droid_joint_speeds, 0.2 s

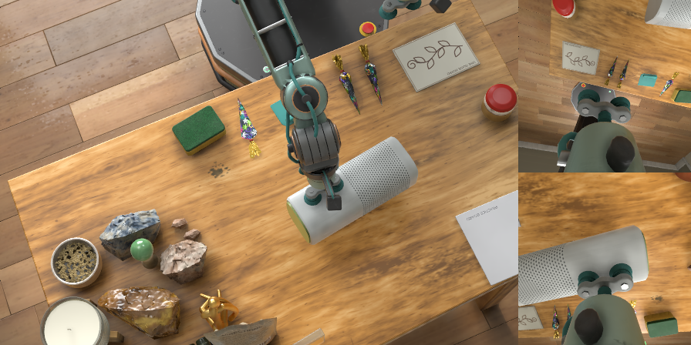R joints 106 2 7 47 9 -50 -16, 755 -247 895, 16 2 -99, 15 -99 0, 0. L joints 134 -4 48 89 45 -44 5, 530 2 1034, 0 0 -100, 0 -100 0, 40. Torso joints 660. Camera 1210 -466 2412, -33 8 -94, 38 92 -6

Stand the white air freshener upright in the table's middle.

[0.14, -0.02, -0.04, 0.24, 0.01, 0.21, -0.05, 1.00, 0.00, 0.00, 0.00, 0.00, 0.00, 0.00, 0.00, 0.00, 0.000]
